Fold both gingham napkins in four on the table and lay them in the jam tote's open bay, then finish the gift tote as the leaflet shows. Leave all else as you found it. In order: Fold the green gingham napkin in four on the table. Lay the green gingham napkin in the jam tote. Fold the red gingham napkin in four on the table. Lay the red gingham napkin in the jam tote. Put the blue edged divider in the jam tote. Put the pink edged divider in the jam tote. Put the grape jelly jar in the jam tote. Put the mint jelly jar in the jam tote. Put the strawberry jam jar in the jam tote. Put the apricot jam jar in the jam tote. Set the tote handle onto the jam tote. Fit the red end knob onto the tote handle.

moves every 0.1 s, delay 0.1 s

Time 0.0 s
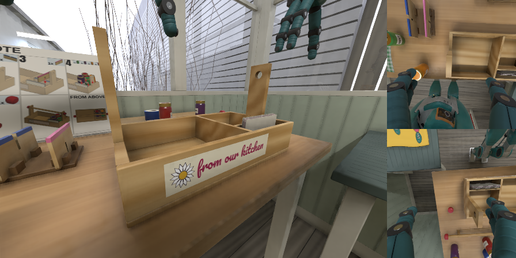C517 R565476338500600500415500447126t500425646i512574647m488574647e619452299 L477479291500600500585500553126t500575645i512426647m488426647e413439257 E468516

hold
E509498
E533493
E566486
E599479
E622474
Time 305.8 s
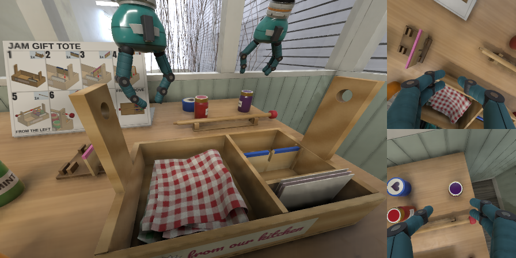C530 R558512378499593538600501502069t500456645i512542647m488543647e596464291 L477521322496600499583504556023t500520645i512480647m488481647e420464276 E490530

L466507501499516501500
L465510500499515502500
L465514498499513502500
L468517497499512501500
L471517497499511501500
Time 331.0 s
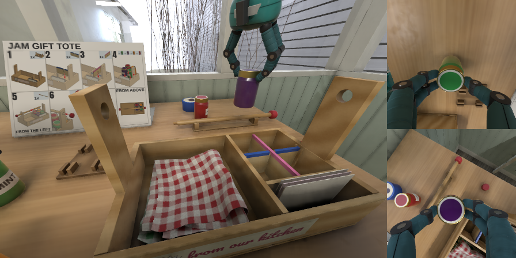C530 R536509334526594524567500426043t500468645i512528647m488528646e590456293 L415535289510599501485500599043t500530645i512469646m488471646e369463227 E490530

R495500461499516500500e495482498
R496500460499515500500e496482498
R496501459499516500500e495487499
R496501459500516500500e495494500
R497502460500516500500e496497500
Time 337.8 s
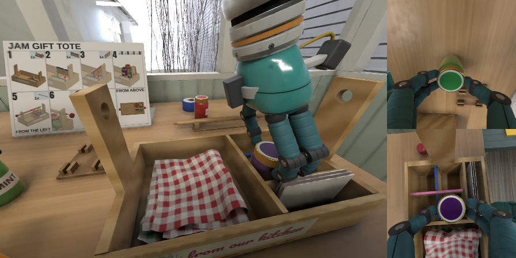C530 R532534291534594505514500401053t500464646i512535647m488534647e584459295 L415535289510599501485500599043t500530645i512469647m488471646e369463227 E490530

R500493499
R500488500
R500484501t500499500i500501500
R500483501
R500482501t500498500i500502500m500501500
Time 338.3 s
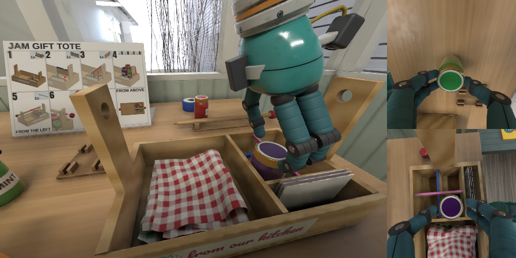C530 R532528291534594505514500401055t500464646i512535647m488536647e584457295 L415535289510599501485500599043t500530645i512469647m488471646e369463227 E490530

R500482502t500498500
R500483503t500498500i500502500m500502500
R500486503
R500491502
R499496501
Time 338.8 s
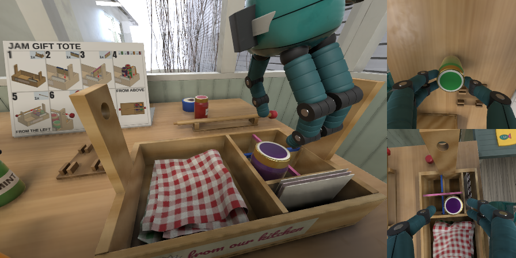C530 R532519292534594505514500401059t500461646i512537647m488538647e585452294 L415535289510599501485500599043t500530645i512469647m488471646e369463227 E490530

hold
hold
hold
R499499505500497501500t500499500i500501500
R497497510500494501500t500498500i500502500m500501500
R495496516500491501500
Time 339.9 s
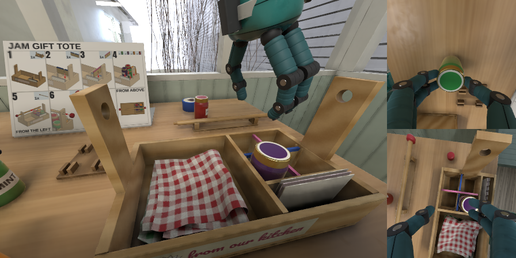C530 R528515305529595511538499408064t500459646i512541647m488540647e585451294 L415535289510599501485500599043t500530645i512469647m488471646e369463227 E490530

R493496527499483503500t500498500m500502500
R493498527499484503500t500498500i500502500
R493499527500484502500
R492500526500484501500i500502500m500501500
R492501526499483500500e494500502
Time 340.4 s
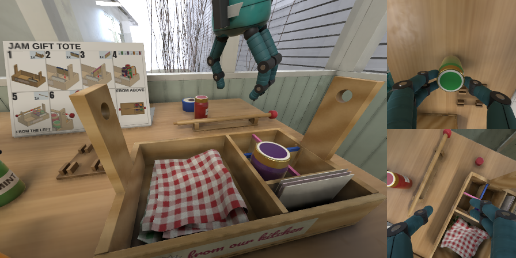C530 R524514321521596518565500424069t500456646i512543647m488543647e585452294 L415535289510599501485500599043t500530645i512469647m488471646e369463227 E490530

R492501525499483500500t500499500m500501500
R493500525499484501500
R493499525499484501500m500501500
R494500525500483501500
R493501524500483501500t500499500i500501500m500501500
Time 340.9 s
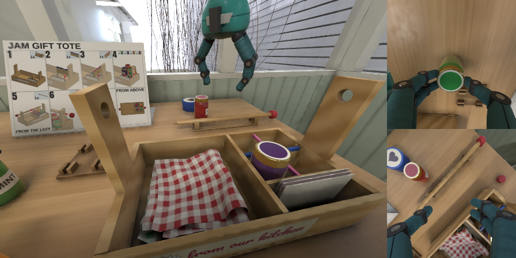C530 R520514335514597520585499447071t500455646i512544647m488543646e581453295 L415535289510599501485500599043t500530645i512469647m488471646e369463227 E490530

R493502524499484501500
R493502525499484501500m500501500
R493503526499483501500
R492504526499483500500t500499500i500501500m500501500
R493504525500484500500m500501500
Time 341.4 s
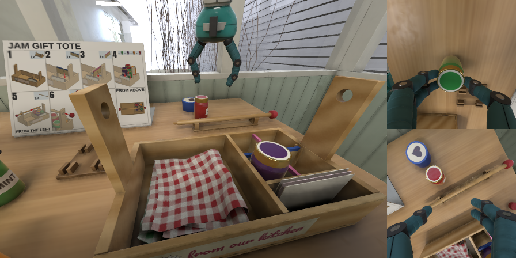C530 R516515349506598521597500476073t500454646i512544647m488544646e576456297 L415535289510599501485500599043t500530645i512469647m488471646e369463227 E490530

R494504525500484501500
R494508526499483501500
R494513526499483500500
R495517524500485500500
R496518521500487500500
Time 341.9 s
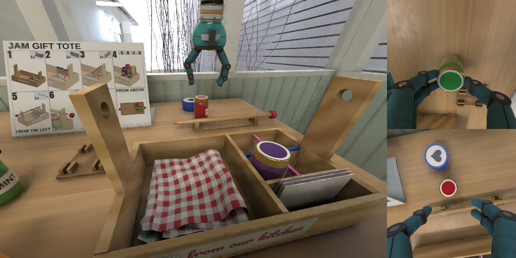C530 R513519363498598520600500507074t500454646i512545647m488545646e566461298 L415535289510599501485500599043t500530645i512469647m488471646e369463227 E490530

R496515517500490500500
R497511512500493500500
R499506506
R499502502501499500500
hold
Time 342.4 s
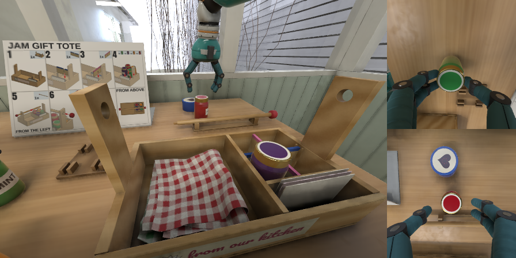C530 R511526371495598518597501523074t500454646i512545647m488545646e556466299 L415535289510599501485500599043t500530645i512469647m488471646e369463227 E490530

hold
R500502500
R500504500t500501500m500499500
R499507501t500504500i500497500m500497500
R499508501500500499500t500503500i500498500m500498500
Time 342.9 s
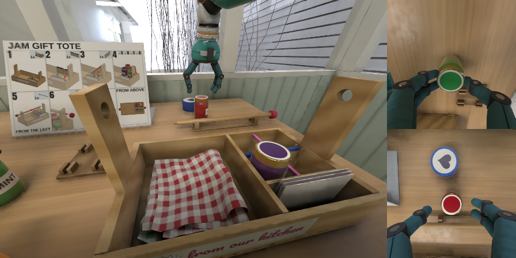C530 R511527371495598519597500524074t500454646i512545647m488545646e557467299 L415535289510599501485500599043t500530645i512469647m488471646e369463227 E490530

R499510500t500505500i500496500m500496500
R500511500t500501500i500498500m500498500
R500511500t500504500i500497500m500496500
R499511500t500501500i500500499m500499500
R499508501t500499500i500499500
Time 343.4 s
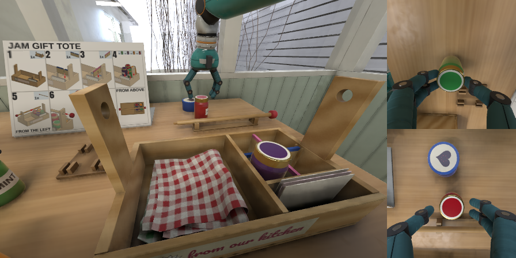C530 R511532371496598519597499524066t500458646i512541647m488541647e555470298 L415535289510599501485500599043t500530645i512469647m488471646e369463227 E490530

R500505501m500501500
R500502500t500499500
hold
R500500500
hold
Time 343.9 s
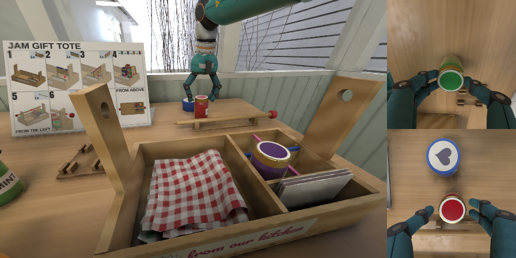C530 R510535371496598519597499524065t500458646i512541647m488541646e554471298 L415535289510599501485500599043t500530645i512469647m488471646e369463227 E490530

Rt500504500i500496500m500496500
Rt500505500i500495500m500495500
Rt500505500i500495500m500495500
Rt500505500i500495500m500495500
Rt500505500i500495500m500495500
Rt500505500i500495500m500495500
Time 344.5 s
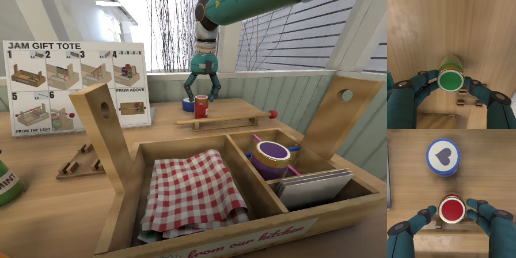C530 R510535371496598519597500524055t500464646i512535647m488536647e554471298 L415535289510599501485500599043t500530645i512469647m488471646e369463227 E490530

Rt500505500i500494500m500495500
Rt500505500i500494500m500495500
Rt500501500i500499500m500499500
Rt500509498i500493498m500494499
Rt500518495i500487496m500488497
Rt500523492i500482495m500483495
R500500500
R500499500t500522493i500481495m500482496
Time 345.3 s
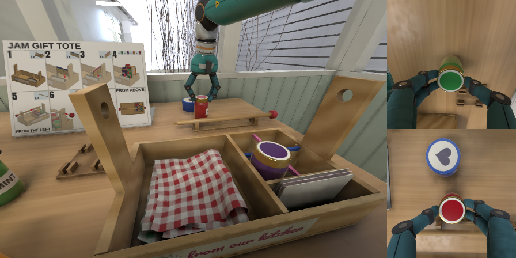C530 R510535371496598519597500524043t500470645i512530647m488530646e554471298 L415535289510599501485500599043t500530645i512469647m488471646e369463227 E490530

R500493500
R500486500
R500478499
R500474496
R503470490499501500500
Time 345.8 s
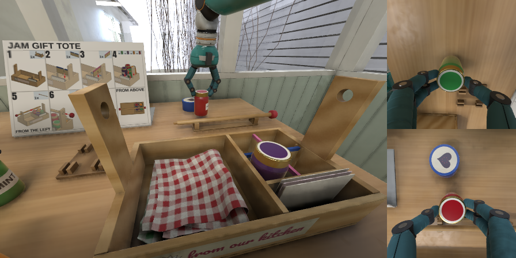C530 R510528371496598519597500524042t500470645i512530647m488530647e555468298 L415535289510599501485500599043t500530645i512469647m488471646e369463227 E490530

R505469483
R509472476500501500500
R511477470500501500500
R512483468
R510489469499502500500
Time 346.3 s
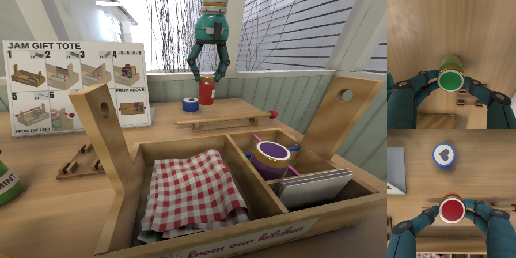C530 R514514359496598519598499522042t500470645i512530647m488530647e570459298 L415535289510599501485500599043t500530645i512469647m488471646e369463227 E490530

R511494468
R512495465499501500500
R513495463499502500500
R513495463
R512497463499501500500
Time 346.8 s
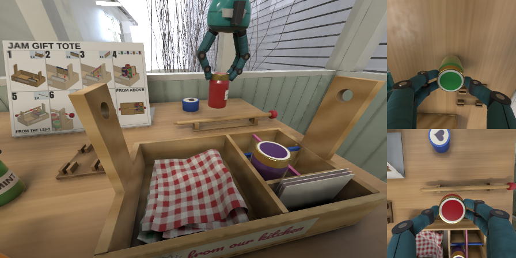C530 R520511340497598519598499519042t500470645i512530647m488530647e586455294 L415535289510599501485500599043t500530645i512469647m488471646e369463227 E490530

R511498464500501500500
R511499464500502500500e520493490
R511500464499502500500e519493490
R510500463e517494490
R510500464499501500500
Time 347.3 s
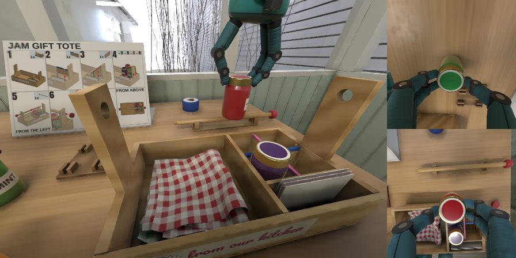C530 R526510320497598519599500516042t500470645i512530647m488530647e599451288 L415535289510599501485500599043t500530645i512469646m488471646e369463227 E490530

R509501469
R508504476
R505508485
R503510491
R502507496
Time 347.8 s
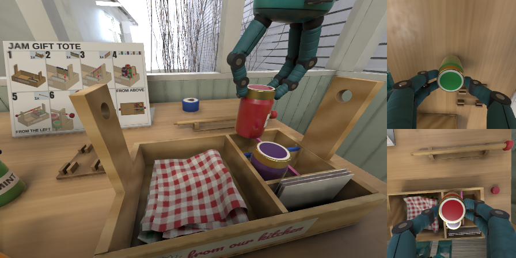C530 R530513307497598519599500515042t500470645i512530647m488530647e605451284 L415535289510599501485500599043t500530645i512469647m488471646e369463227 E490530

hold
hold
hold
R499500500
R499502501
R499504501
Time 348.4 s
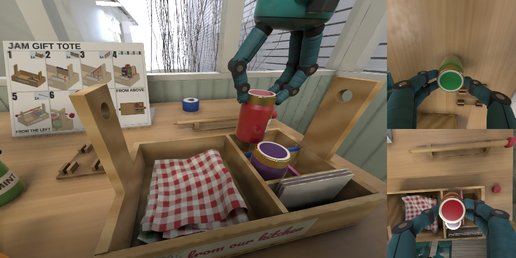C530 R530515306497598519599500515042t500470645i512530647m488530647e606452284 L415535289510599501485500599043t500530645i512469647m488471646e369463227 E490530

R500504501
R500504501
R500504501
R499505500
R499505500
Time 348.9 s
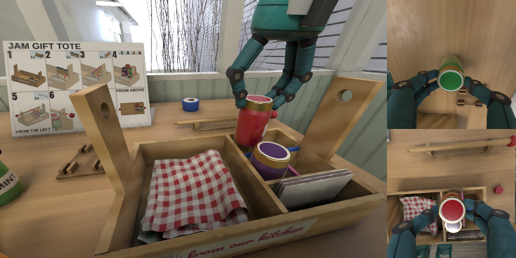C530 R530517307497598518599500515042t500470645i512530647m488530647e605453285 L415535289510599501485500599043t500530645i512469647m488471646e369463227 E490530

R500505500
R501505500
R500505499
R500505500
R500504500
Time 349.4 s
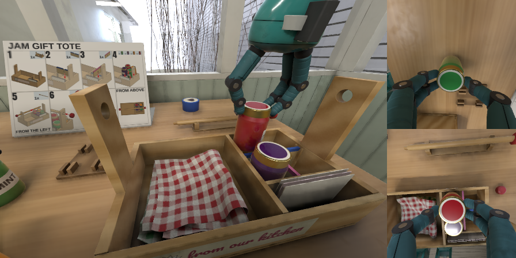C530 R530520307497598518599500515042t500470645i512530647m488530647e605455285 L415535289510599501485500599043t500530645i512469647m488471646e369463227 E490530

R500504500
R499505500
R500505500
R500505500
R501504500
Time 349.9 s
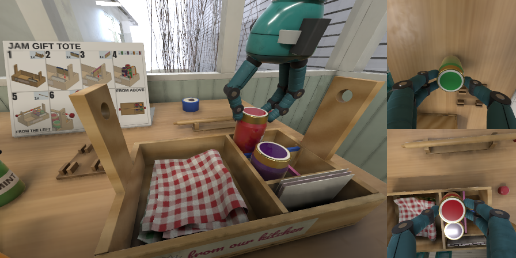C530 R530523307497598518599500515042t500470645i512530647m488530647e605457286 L415535289510599501485500599043t500530645i512469647m488471646e369463227 E490530

R500504500
R500505500
R500505500
R501505500
R500505500
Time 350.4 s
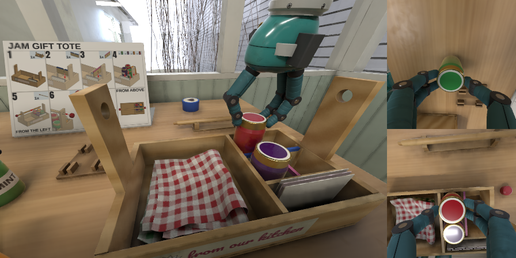C530 R530526307497598518599500515042t500470645i512530647m488530647e605458286 L415535289510599501485500599043t500530645i512469647m488471646e369463227 E490530

R500505499
R500505499
R500505500
R500504500
R500504500
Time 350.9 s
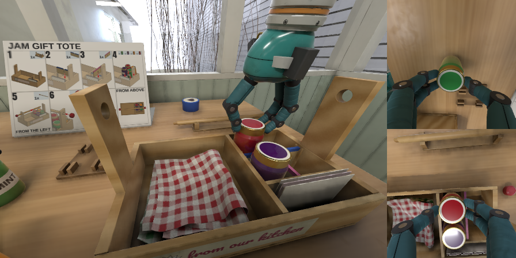C530 R530530307497598518599500515042t500470645i512530647m488530647e605460286 L415535289510599501485500599043t500530645i512469647m488471646e369463227 E490530

R500504500
R499504500
R499505500e498499501
R500505500
R500503500
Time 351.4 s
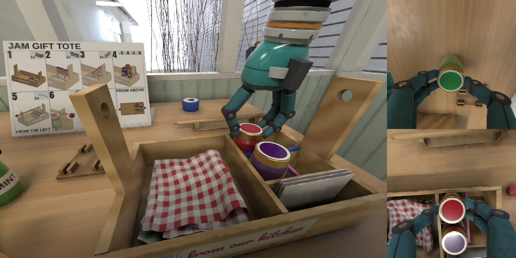C530 R530533307498598518599500515042t500470645i512530647m488530647e604461287 L415535289510599501485500599043t500530645i512469647m488471646e369463227 E490530

hold
hold
R500501500t500517496i500486497m500486497
Rt500506499i500495499m500495499
Rt500499500i500501500m500501500
Rt500498500i500502500m500502500
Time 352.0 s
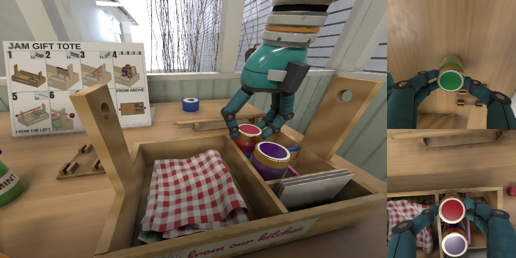C530 R530533307498598519599500515045t500469646i512531647m488531647e604461287 L415535289510599501485500599043t500530645i512469647m488471646e369463227 E490530

Rt500497500i500503500m500503500
Rt500497500i500504500m500504500
Rm500503500
Rt500498500i500502500
R500500500
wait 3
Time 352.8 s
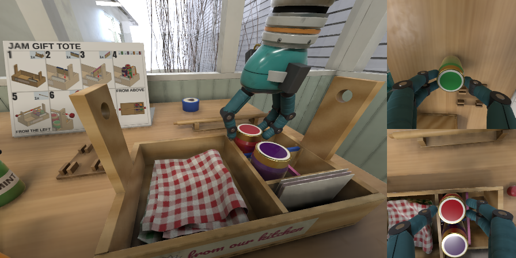C530 R530533307497598519599500515053t500464645i512535647m488535647e604461287 L415535289510599501485500599043t500530645i512469647m488471646e369463227 E490530

R500496500
R500492500
R500487500
R499483500
R499481501
R499482504
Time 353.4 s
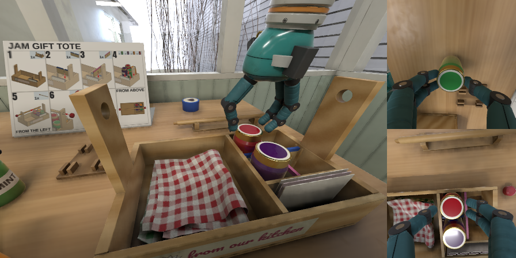C530 R530528307497598519599500515053t500464645i512535647m488535647e604459286 L415535289510599501485500599043t500530645i512469647m488471646e369463227 E490530

R499483508
R499484510500501500500
R498487510
R498492507
R499497503
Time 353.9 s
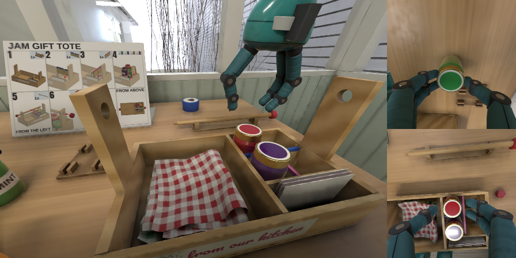C530 R529519311497598519599500514053t500464645i512535647m488535647e604455286 L415535289510599501485500599043t500530645i512469647m488471646e369463227 E490530

R500499501
hold
hold
R501499506500502500500i500499500 L500495500
R502497513499506500500t500501500m500499500 L500490500
R504495519498509500500 L500484501
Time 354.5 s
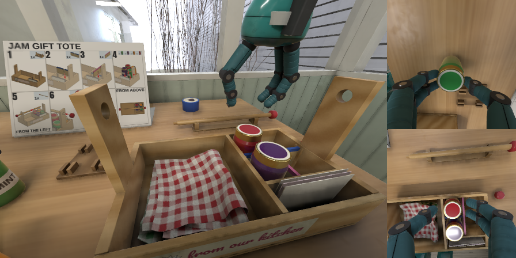C530 R529518313498598519599500513053t500464645i512535647m488535647e603454286 L415535289510599501485501599043t500530645i512469647m488471646e369463227 E490530

R505495523498511500500 L501480501
R508495525497514500500t500504500i500497500m500497500 L501478502
R511495525497516500500t500501500i500498500m500498500 L502479503
R515496522498516501500t500504499i500497499m500497499 L507481506
R518498519499516501500t500499500i500499500m500499500 L513484510
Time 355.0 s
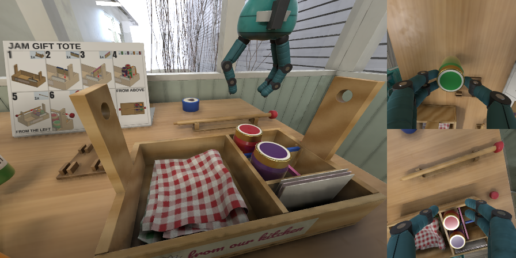C530 R533515325501599514599500490049t500467646i512533647m488533647e601454287 L415524290510599501485500599043t500530645i512469647m488471646e370459226 E490530

R522498519499517501500t500499500 L520485516
R524498518498517500500t500499500e506496496 L525486522
R526498517498516500500 L530488524
R527499515499516501500 L533489524
R528500513499517501500t500504500i500497500m500497500 L536490523
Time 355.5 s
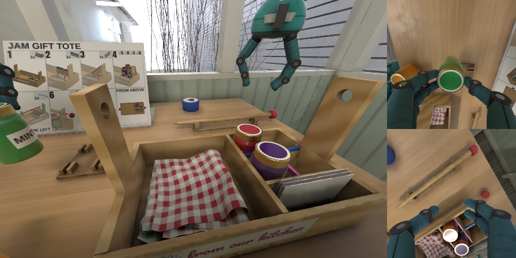C530 R545514335504599510592501460048t500467645i512532647m488532647e604453286 L427517299510599501485501599043t500530645i512469647m488471646e375460239 E490530

R527499511498516501500t500501500i500498500m500498500 L538490521501500500500
R524499508498516501500t500504500i500497500m500497500 L539491516e523496528
R521500506499516501500t500501500i500499500m500499500 L538491511
R521501504499515501500t500500501 L538491508
R521502503499514501500t500499500 L539492507
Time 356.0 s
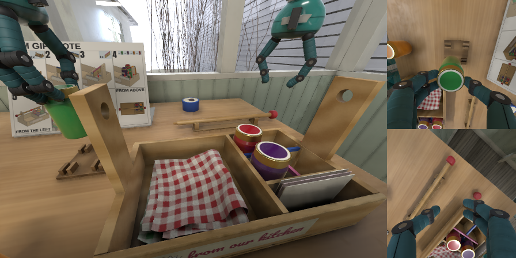C530 R559514340504600506575501434042t500470645i512529647m488529647e609454283 L448512309510599502485500599043t500530645i512469647m488471646e388459256 E490530

R519501504499513501500 L540492506t500479494i500519494m500517495
R519501504499514501500 L541492506
R518501503499514501500t500501500 L542493507
R518501502499514502500i500499500 L542493508
R516501502499514502500t500504499i500497499m500497499 L542494507
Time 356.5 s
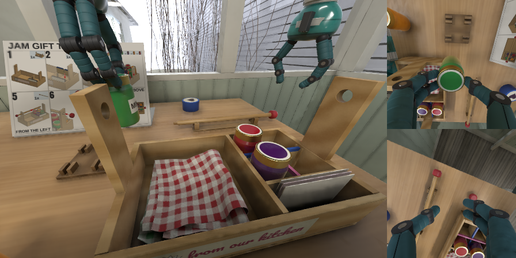C530 R570515342502600503555501416043t500470645i512529647m488529647e612454280 L470508312510599502485500599043t500530645i512469646m488472646e404458268 E490530

R513501502499513501500t500500501i500499500m500499500 L542495506
R509501502499512501500t500500501 L541496507
R507501501499511501500t500499500 L540498507
R505501501499508501500 L540498504
R504501501500505500500 L540498500
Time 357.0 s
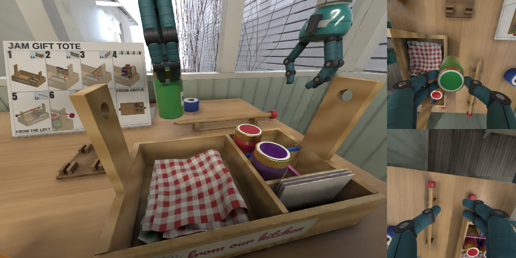C530 R576515343500600500533500406040t500471646i512528647m488528647e615455278 L493506316510599501485500599043t500530645i512469646m488472646e423456276 E490530

R503501500500504500500 L541498496
R503502500500504500500 L541498492
R503502500500504500500 L541497488
R502501500500504500500 L541497484
R502501500500504500500 L540498481
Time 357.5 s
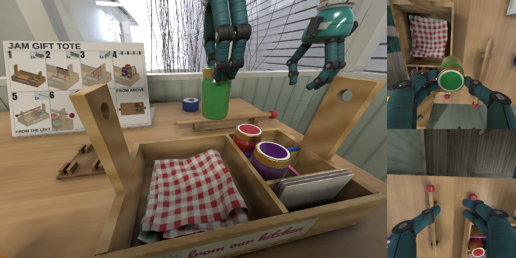C530 R578516343500600500525500403040t500471645i512528647m488528647e615455278 L515505313510599502485500599043t500530645i512470646m488472646e442455279 E490530

R502502501500504500500 L539499480
R501501501500504500500 L538499480
R501501500500504500500 L538499481
R501500500500503500500 L538502480
R501500500500502500500 L537506480
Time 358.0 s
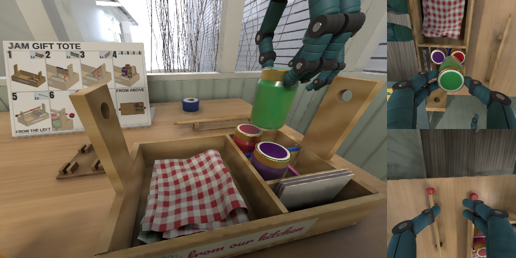C530 R579517343500600500517500401040t500471645i512528647m488528647e615455278 L536505302510599502485500599043t500530645i512470646m488472646e460453278 E490530

L528513484
L517518490
L508519495
L503516497
L501509499
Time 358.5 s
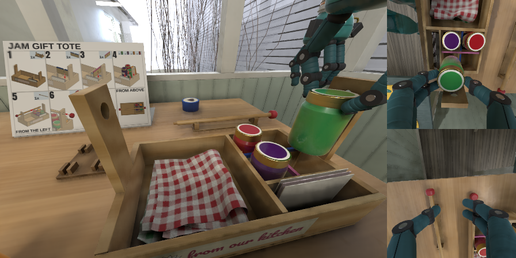C530 R579517343500600500515500401040t500471645i512528647m488528647e615455278 L549512294510599502485500599043t500530645i512470646m488472646e471456276 E490530

L500503500
hold
hold
L500501500
L500503500
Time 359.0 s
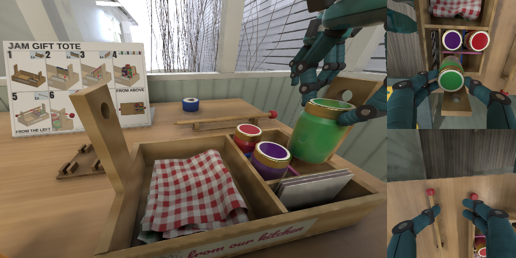C530 R579517343500600500515500401040t500471645i512528647m488528647e615455278 L550515294510599502485500599043t500530645i512470646m488472646e471458276 E490530

L500504500
L500504500
L500505499
L501505499
L501505500
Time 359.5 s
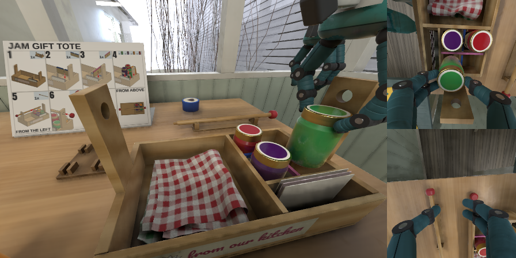C530 R579517343500600500515500401040t500471645i512528647m488528647e615455278 L550518294510599502485500599043t500530645i512470646m488472646e471459276 E490530

L500505500
L500505500
L500504500
L500504500
L500504500
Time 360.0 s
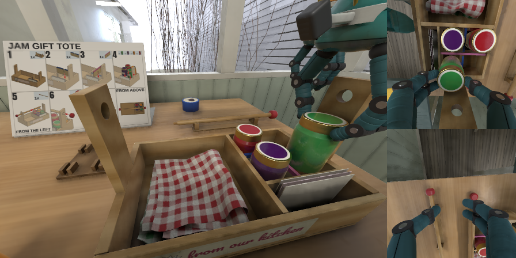C530 R579517343500600500515500401040t500471645i512528647m488528647e615455278 L550521294510599502485500599043t500530645i512470646m488472646e471461276 E490530

L500505500
L500505500
L500504500
L499504500
L499505500
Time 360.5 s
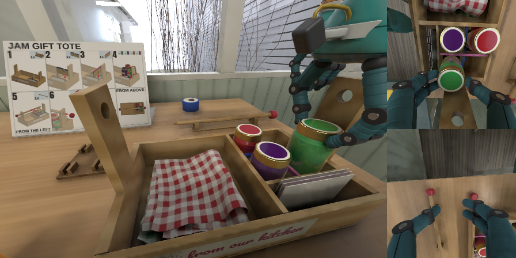C530 R579517343500600500515500401040t500471645i512528647m488528647e615455278 L550524294510599502485500599043t500530645i512470646m488472646e471462276 E490530

L500505500
L500505499
L500505500
L500504500
L500504500
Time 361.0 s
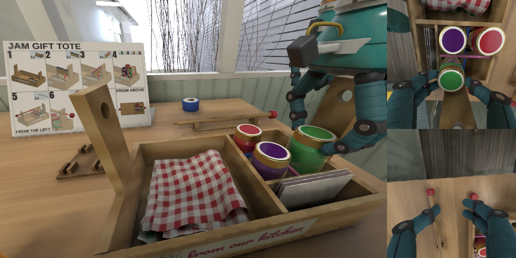C530 R579517343500600500515500401040t500471645i512528647m488528647e615455278 L550527294510599502485500599043t500530645i512470646m488472646e471464276 E490530

L500504500
L500505500
L500505500
L500505500
L500505500
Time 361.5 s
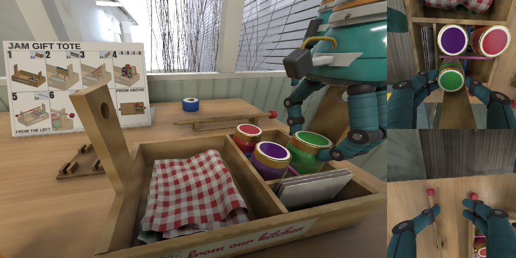C530 R579517343500600500515500401040t500471645i512528647m488528647e615455278 L550530294510599502485500599043t500530645i512470646m488472646e471466276 E490530

L500505500
L500505500
L500505499
L501505499
L501504499
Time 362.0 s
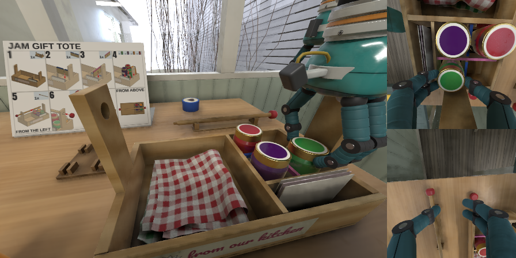C530 R579517343500600500515500401040t500471645i512528647m488528647e615455278 L550533294510599502485500599043t500530645i512470646m488472646e471467276 E490530

L500503500t500478493i500518496m500516496
L500499500
hold
hold
hold
